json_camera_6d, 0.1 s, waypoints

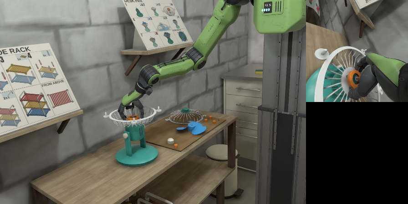R -92 66 1273, 13 84 52, -99 8 11, 65, tips 15 7 124, 24 87 126, 6 87 125, -10 40 66. Base. Camera 613, -7 -96 -27
{"arm": {"position": [-0.092, 0.066, 1.273], "rotation": [-0.052, 0.529, -0.847, -0.990, 0.084, 0.113], "gripper": 0.065, "thumb": [0.015, 0.007, 0.124], "index": [0.024, 0.087, 0.126], "middle": [0.006, 0.087, 0.125], "ring": [-0.010, 0.040, 0.066]}, "base": [0.000, 0.000, 0.000]}

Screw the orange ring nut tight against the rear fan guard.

{"arm": {"position": [-0.091, 0.068, 1.273], "rotation": [-0.129, 0.511, -0.850, -0.980, 0.064, 0.187], "gripper": 0.043, "thumb": [0.015, 0.019, 0.124], "index": [0.024, 0.076, 0.126], "middle": [0.006, 0.075, 0.125], "ring": [-0.010, 0.040, 0.065]}, "base": [0.000, 0.000, 0.000]}
